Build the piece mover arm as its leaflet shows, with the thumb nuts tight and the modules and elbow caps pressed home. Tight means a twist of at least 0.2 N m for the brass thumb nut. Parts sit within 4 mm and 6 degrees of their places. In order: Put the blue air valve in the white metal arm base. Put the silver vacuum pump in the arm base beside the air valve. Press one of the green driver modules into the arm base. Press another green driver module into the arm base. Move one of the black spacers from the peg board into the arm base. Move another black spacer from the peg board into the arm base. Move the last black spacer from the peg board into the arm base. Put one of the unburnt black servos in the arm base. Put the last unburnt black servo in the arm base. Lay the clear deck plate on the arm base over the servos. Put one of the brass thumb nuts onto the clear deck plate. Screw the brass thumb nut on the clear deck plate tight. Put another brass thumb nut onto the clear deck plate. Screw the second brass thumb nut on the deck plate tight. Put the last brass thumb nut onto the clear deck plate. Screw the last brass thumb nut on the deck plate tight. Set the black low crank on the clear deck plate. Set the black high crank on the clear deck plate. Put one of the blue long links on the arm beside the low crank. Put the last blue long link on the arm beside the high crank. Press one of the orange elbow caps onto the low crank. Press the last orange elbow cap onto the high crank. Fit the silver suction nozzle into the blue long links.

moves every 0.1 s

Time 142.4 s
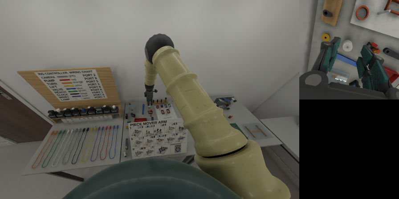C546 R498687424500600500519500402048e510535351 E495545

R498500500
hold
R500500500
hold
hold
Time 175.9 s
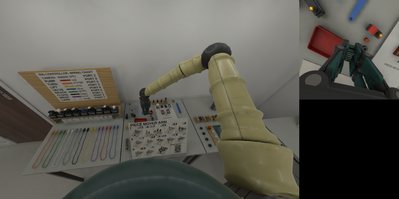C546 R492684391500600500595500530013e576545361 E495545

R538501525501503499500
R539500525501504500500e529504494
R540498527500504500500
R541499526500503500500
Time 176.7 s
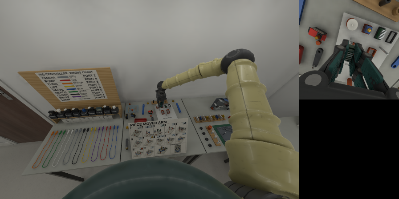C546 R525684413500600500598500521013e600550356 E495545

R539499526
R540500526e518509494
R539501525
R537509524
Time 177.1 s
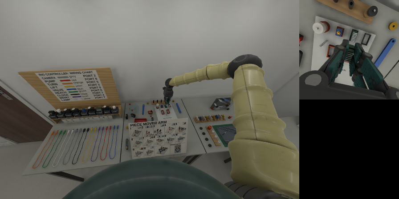C546 R545685426500600500598500520013e608555354 E495545

R533518521e508521499
R521527513
R511530506
R502524501
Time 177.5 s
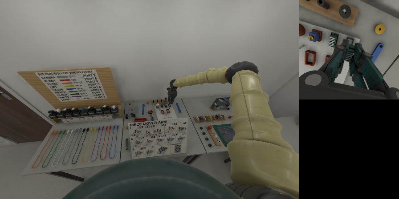C546 R555695433500600500598500520013e609563354 E495545

R498516499
R499507499
hold
hold
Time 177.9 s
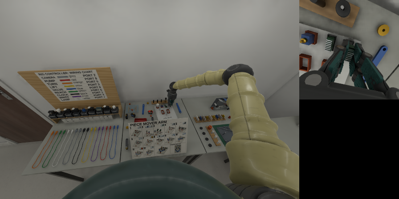C546 R556699433500600501598500520013e608566355 E495545

hold
hold
hold
R499499500e502503499
R498499500
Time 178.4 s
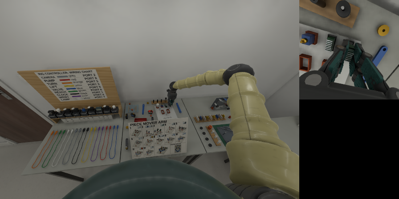C546 R555698433500600501598500520013e608565355 E495545

R499499499
hold
hold
hold
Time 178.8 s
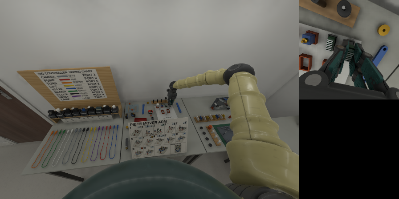C546 R555698433500600501598500520013e609565355 E495545

R499502500
R499504500
R499505500
R499504500
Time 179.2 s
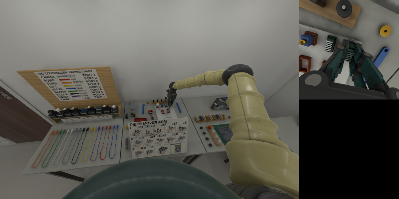C546 R555700433500600500598500520013e608566355 E495545

R499503500
R500502500
R500501499
hold
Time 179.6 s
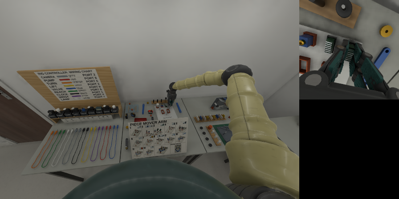C546 R555700433500600501598500520013e608567356 E495545

R499500500
R499500500499500500500
hold
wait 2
R500500499
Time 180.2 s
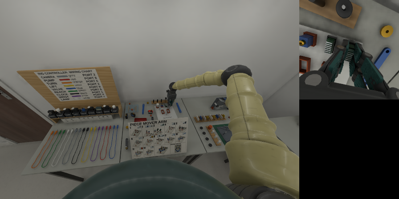C546 R555701433500600500598500520013e607567356 E495545

R500501498
R500502499
R500503500
R500504500
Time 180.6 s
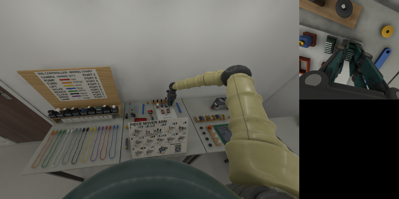C546 R555701433500600500598500520013e607567356 E495545

R500505499
R500504499
R500499500
R500499499
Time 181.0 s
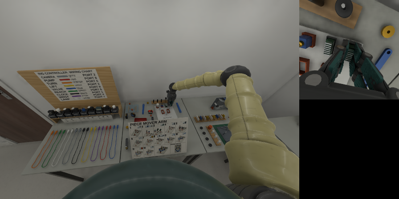C546 R555702433500600500598500520013e607568356 E495545

hold
hold
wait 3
R500502499
R500505499
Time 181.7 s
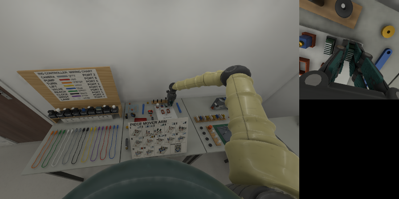C546 R555702433500600500598500520013e607568356 E495545

R500508499
R500509499
R501508499
R501508499
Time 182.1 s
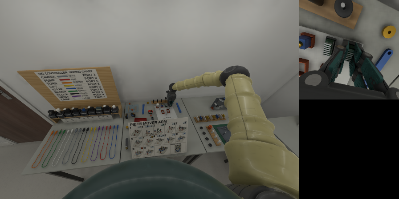C546 R555703433500600500598500520013e606569357 E495545

R501509499
R501510499
R501511499
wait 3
R501512499
hold
hold
E500497
E500478
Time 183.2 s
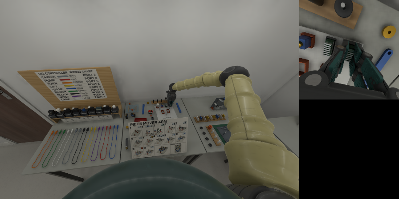C546 R555703434500600500598500520013e606569357 E495545

E500448
E500417
E500398
E500399
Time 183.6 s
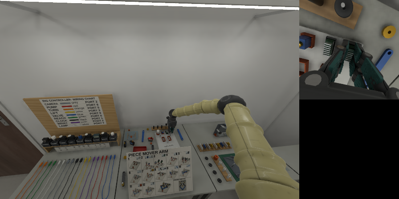C529 R555711431500600500598500520013e606576354 E495528

E500421
hold
hold
hold
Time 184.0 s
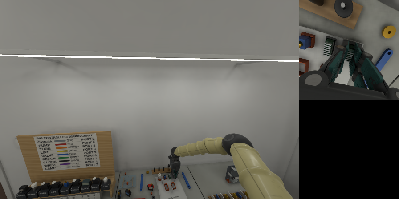C513 R556718431500600500598500519013e607584354 E495513

hold
hold
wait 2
R500508499
R501504499500500500515
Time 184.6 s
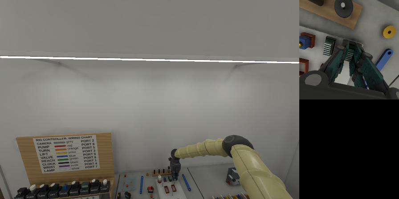C513 R556718430500600500598500519013e607584353 E495512

hold
hold
R498503499500500500500
hold
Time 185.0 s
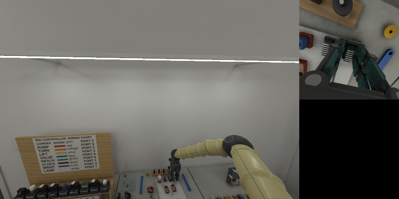C513 R556719429500600500598500519028e606584353 E495512

hold
R500498499
R500493500
R500485501
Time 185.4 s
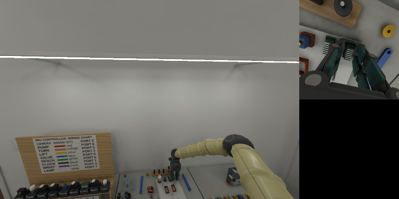C513 R556717430500600500598500519028e607583353 E495512

R500476501
R500471501e507484495
R500480501
hold
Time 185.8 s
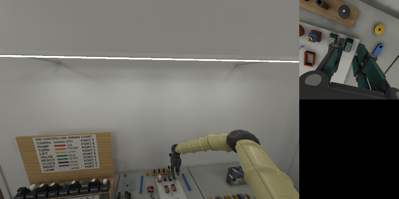C513 R556706430500600500598500519028e609576351 E495512

hold
hold
hold
hold
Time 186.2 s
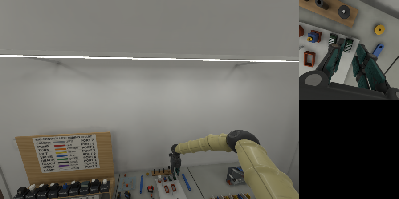C513 R556707430500600500598500519028e609576351 E495512

E500508
R499500500 E500532
E500565
E500593
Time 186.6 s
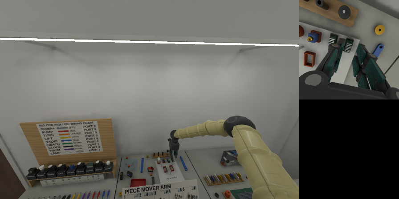C523 R555702430500600500598500519028e609571351 E495522

E500604
E500595
E500566
hold
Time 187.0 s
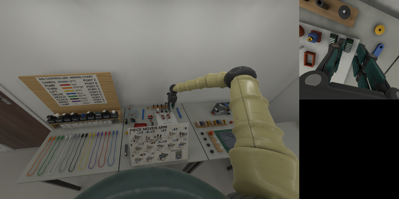C544 R555692433500600500598500520028e609561354 E495543

hold
hold
hold
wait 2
R497489500501500500500
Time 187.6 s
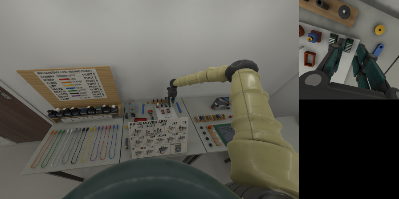C546 R555692433500600500598500520028e609560355 E495545

R492479501502500500500
R480477509503500500500
R467483517504500500500e480495508
R460494523503500500500
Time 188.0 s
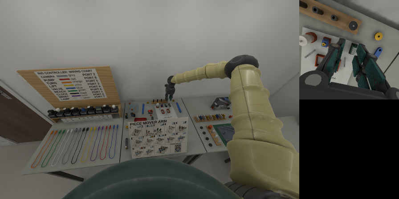C546 R547683437500600505598499520028e604555356 E495545

R459504524502500500500
R468514520502500500500
R479520514
R490520508e489520505
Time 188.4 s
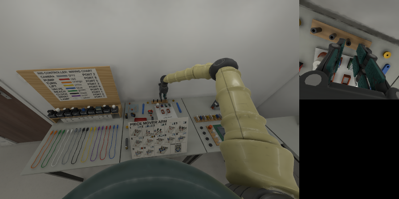C546 R533688446500600506598499520028e590562361 E495545

R497514504
R500508501
hold
R499499500
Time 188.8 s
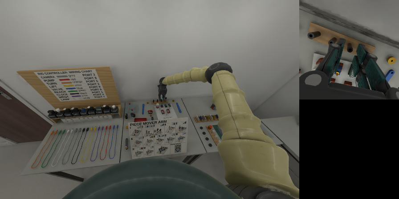C546 R532693447500600507598499520028e589567362 E495545

hold
hold
hold
hold
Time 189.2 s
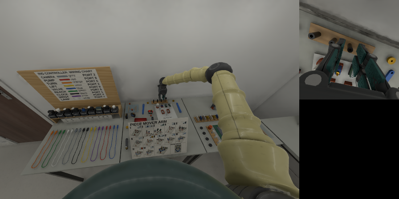C546 R532693447500600507598499520028e589567362 E495545

hold
R500500500
R501502501500500500503
R501504501
R501504501500500501495
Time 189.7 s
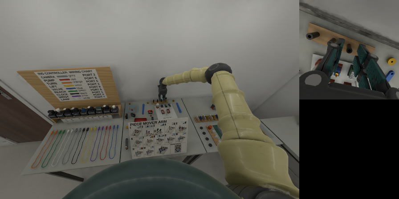C546 R532694447500600507598499520031e589568362 E495545

R501504501
R501504500500500500496
R500505500
R500505500
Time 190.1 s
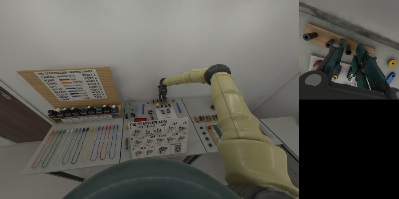C546 R533697448499600507598500520026e588569362 E495545

R500505500
R500505500
R500505499
R500503499500500500503
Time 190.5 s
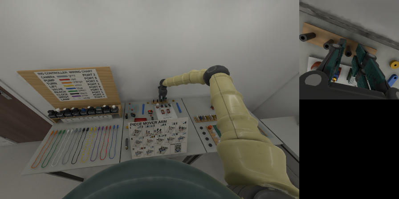C546 R533699447499600507598500520026e588571362 E495545

R500502500500500500503
R499502500500500500495
hold
hold
hold
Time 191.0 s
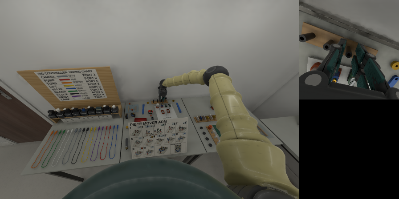C546 R533700447499600507598500520024e587572363 E495545

hold
hold
R500499500500500500475
hold
hold
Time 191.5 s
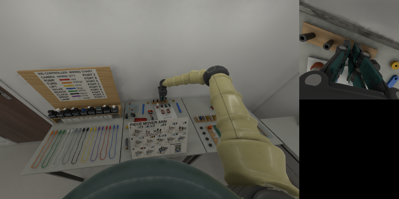C546 R533699447499600507598500520008e588572362 E495545

hold
hold
hold
hold
R500498500
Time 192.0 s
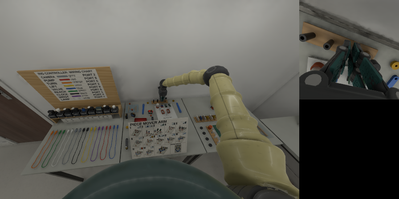C546 R533700447499600507598500520007e588572363 E495545

R500496500
R500495499
R499494499
R499494500
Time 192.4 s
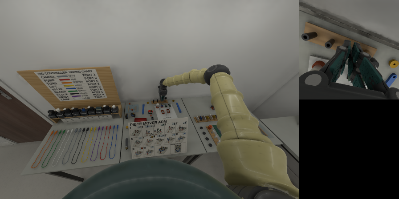C546 R533697447499600507598500520007e588570362 E495545

R499494500
R499495499
R500495499
R500495500
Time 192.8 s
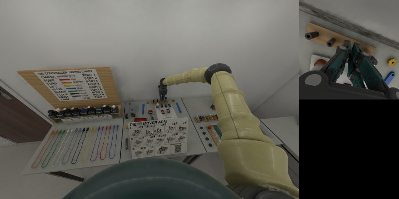C546 R533695447499600507598500520007e588568362 E495545

R500496501
R500497500
hold
hold
R499499500
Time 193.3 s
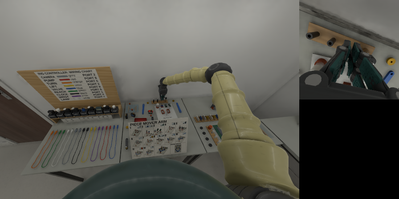C546 R533694447499600507598500520007e589567362 E495545

hold
hold
R501490499e506495498
R502480498
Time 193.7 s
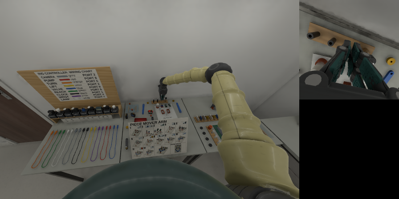C546 R533693447499600507598500520007e590567362 E495545

R507472492
R513472483498500500500
R519480474497500500500e527479487
R524493467496500500500
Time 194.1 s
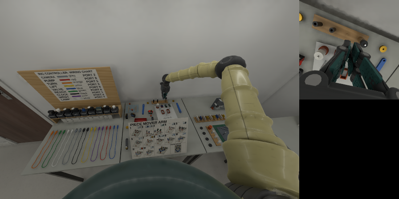C546 R537683443499600506598500520007e598557358 E495545

R525499465496500499500
R524498467496500499500e527489487
R521501470
R518503475
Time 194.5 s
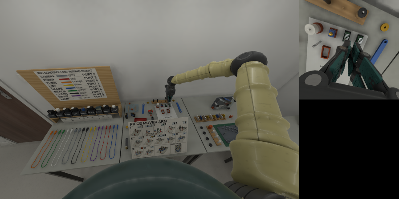C546 R549681427500600502598500520007e610550352 E495545

R513505482
R508506489
R502505495499500500500
R500504498
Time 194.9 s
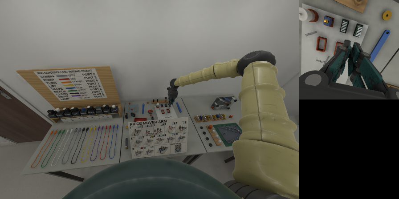C546 R553683421500600501598500520007e614549350 E495545

R499503499
R500502499
R500502499
R500502500
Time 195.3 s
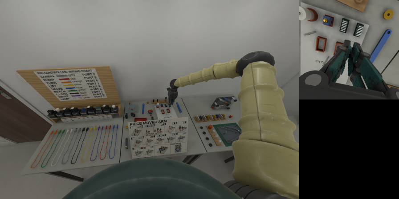C546 R553684421500600500598500520007e613550350 E495545

hold
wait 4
R499500500
R498501500
R498503499
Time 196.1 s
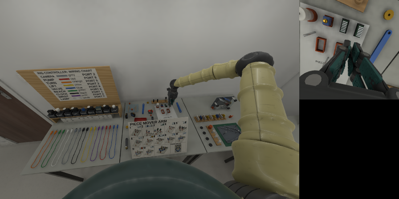C546 R553685421500600500598500520007e613550351 E495545

R498504499
R499499500
hold
hold
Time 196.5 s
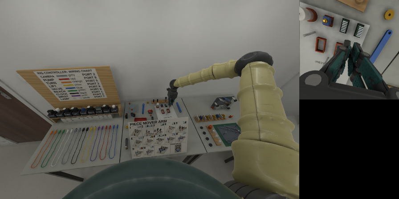C546 R553685421500600500598500520007e612550351 E495545

hold
hold
hold
R499500499
hold
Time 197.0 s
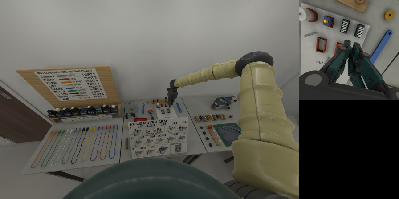C546 R552685421500600500598500520007e613550351 E495545

hold
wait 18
R500500500
R501500500
R501501500
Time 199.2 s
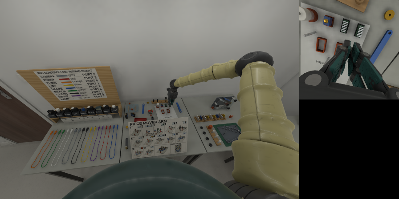C546 R553685421500600500598500520007e613550351 E495545

R501502500
R500503500
R500503500
R500503500
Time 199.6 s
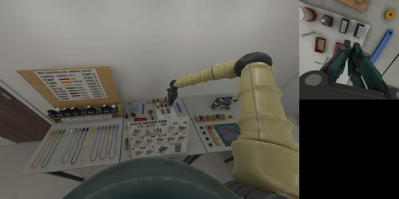C546 R553686421500600500598500520007e612551351 E495545

R500503500
R500503500
R500503500
R500503501
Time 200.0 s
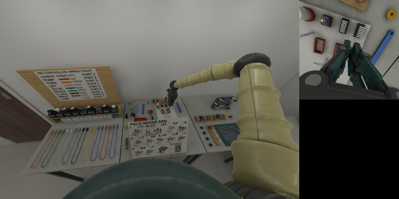C546 R553688421500600500598500520007e612552351 E495545

R499503501
R500504501
R500500500500500500500
hold
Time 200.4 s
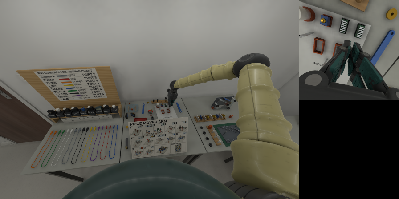C546 R553688421500600500598500520007e612552352 E495545

hold
hold
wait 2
R499500501
hold
